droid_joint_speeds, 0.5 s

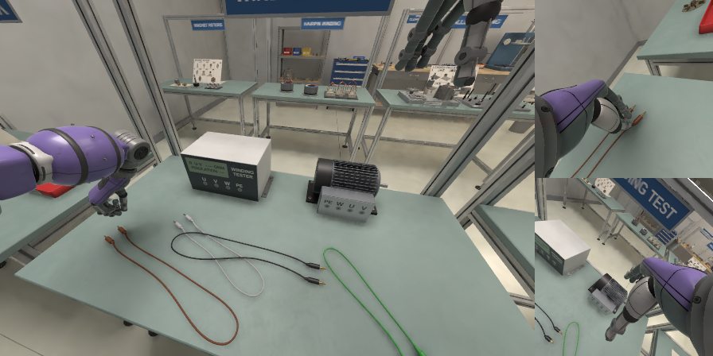R joints 13 139 40 106 119 -68 44, 442 -198 487, 0 0 -100, 100 0 0, 96, tips 15 -12 123, 21 106 124, 4 106 125, -13 107 122. L joints 111 48 -112 60 78 -100 146, 502 482 96, 4 3 -100, 68 -73 0, 0, tips 15 -40 125, 24 -54 125, 6 -54 125, -10 -40 66. Torso joints 470. Base. Camera 153 5 520, 78 4 -63, 5 -100 0

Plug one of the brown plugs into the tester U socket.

[0.00, 0.00, 0.00, 0.00, 0.00, 0.00, 0.00, 0.00, 0.000, 0.000, 0.000, 0.000, 0.000, 0.000, 0.000, 0.000, 0.000, 0.000, 0.000, 0.000, -0.03, 0.15, 0.10, 0.10, 0.19, -0.23, 0.49, 0.77, 0.000, 0.022, 0.001, 0.000, -0.022, 0.000, -0.002, -0.019, -0.001, 0.000, 0.000, 0.000, 0.000, 0.000, 0.000, 0.000]
